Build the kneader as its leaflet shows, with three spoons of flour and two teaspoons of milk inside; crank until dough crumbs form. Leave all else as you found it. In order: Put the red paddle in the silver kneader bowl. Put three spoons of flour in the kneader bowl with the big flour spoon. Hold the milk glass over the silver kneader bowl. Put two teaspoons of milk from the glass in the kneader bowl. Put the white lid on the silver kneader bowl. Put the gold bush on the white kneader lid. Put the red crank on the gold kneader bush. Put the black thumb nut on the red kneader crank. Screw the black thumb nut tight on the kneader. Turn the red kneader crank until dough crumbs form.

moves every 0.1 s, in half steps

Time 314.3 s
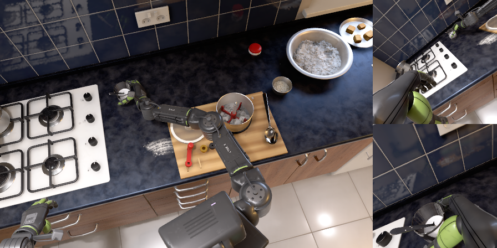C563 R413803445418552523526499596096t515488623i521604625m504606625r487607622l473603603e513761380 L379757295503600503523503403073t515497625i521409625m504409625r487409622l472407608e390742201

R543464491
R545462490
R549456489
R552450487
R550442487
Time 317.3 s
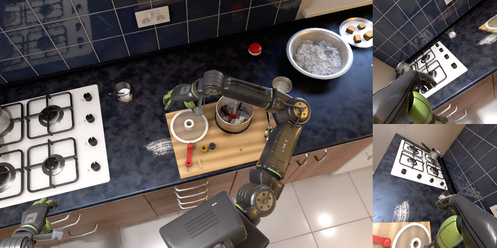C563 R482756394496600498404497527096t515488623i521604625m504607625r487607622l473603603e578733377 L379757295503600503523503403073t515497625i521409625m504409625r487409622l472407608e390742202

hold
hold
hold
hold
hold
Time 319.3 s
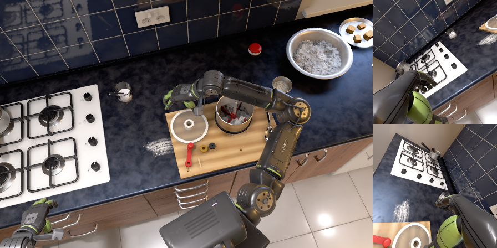C563 R482756394496600498404497527096t515488623i521604625m504607625r487607622l473603603e578733377 L379757295503600503523503403073t515497625i521409625m504409625r487409622l472407608e390742202

hold
hold
hold
hold
hold
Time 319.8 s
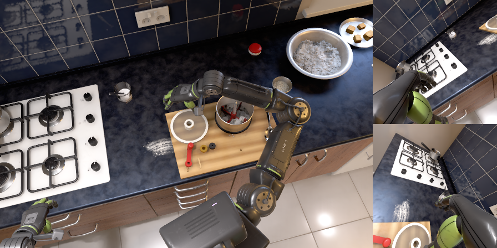C563 R482756394496600498404497528096t515488623i521604625m504607625r487607622l473603603e578733377 L379757295503600503523503403073t515497625i521409625m504409625r487409622l472407608e390742202

hold
hold
hold
hold
hold
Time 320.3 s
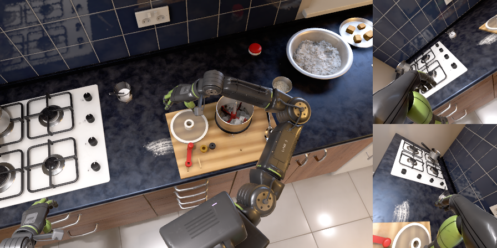C563 R482756394496600498404497528096t515488623i521604625m504607625r487607622l473603603e578733377 L379757295503600503523503403073t515497625i521409625m504409625r487409622l472407608e390742202

hold
hold
hold
hold
hold
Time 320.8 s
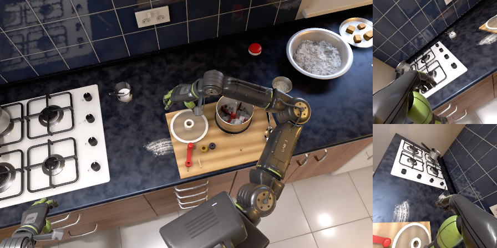C563 R482756394496600498404497528096t515488623i521604625m504607625r487607622l473603603e578733377 L379757295503600503523503403073t515497625i521409625m504409625r487409622l472407608e390742202

hold
hold
B499497494
B498492482
B497486468
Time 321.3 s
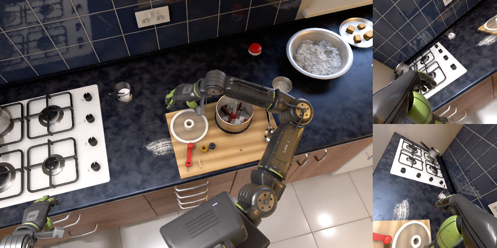C563 R486756395496600498405497530096t515488623i521604625m504607625r487607622l473603603e582733376 L380757298503600504521503402073t515497625i521409625m504409625r487409622l472407608e390742205

B496480454
B494475443
B493472436
B492469431
B492468428
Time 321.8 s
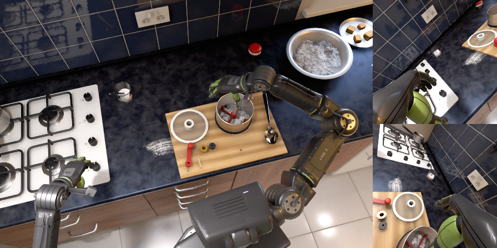C563 R529756404496600499413497550096t515488623i521604625m504607625r487607622l473603603e618733364 L405757333504600503499503400073t515497625i521409625m504409625r487409622l472407608e393742239

B492470430
B492472434
B493475442
B495480453
B497485466
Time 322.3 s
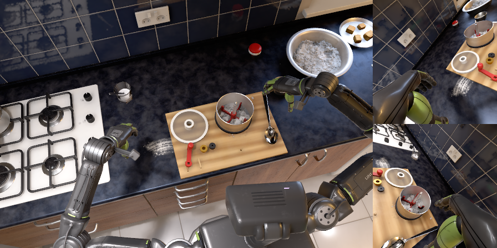C563 R576756402495600500427496569096t515488623i521604625m504607625r487607622l473603603e652733343 L438757361504600502476502403073t515497625i521409625m504409625r487409622l472407608e404742274

B498491481
hold
hold
hold
hold
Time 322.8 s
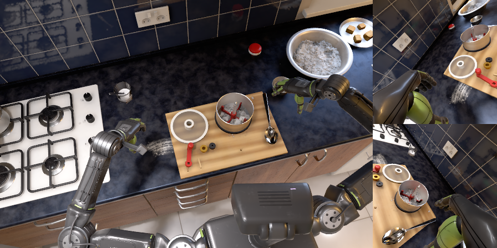C563 R581756401496600500430497571096t515488623i521604625m504607625r487607622l473603603e657733339 L442757365504600502473503404073t515497625i521409625m504409625r487409622l472407608e407742278

hold
hold
hold
hold
hold
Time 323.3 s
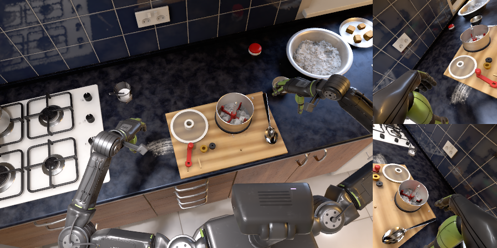C563 R582756401495600500430497571096t515488623i521604625m504607625r487607622l473603603e657733339 L443757365504600502473503404073t515497625i521409625m504409625r487409622l472407608e407742279

hold
hold
hold
hold
hold
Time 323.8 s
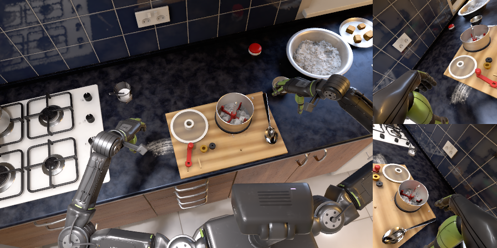C563 R582756401495600500430497571096t515488623i521604625m504607625r487607622l473603603e657733339 L443757365504600502473503404073t515497625i521409625m504409625r487409622l472407608e407742279

hold
hold
hold
hold
hold
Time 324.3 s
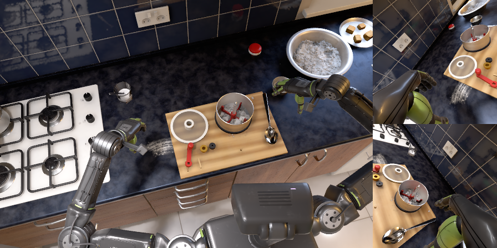C563 R582756401495600500430497571096t515488623i521604625m504607625r487607622l473603603e657733339 L443757365504600502473503404073t515497625i521409625m504409625r487409622l472407608e407742279

hold
L537506535
L576514569500500503500
L594518583
L593516581500500503500
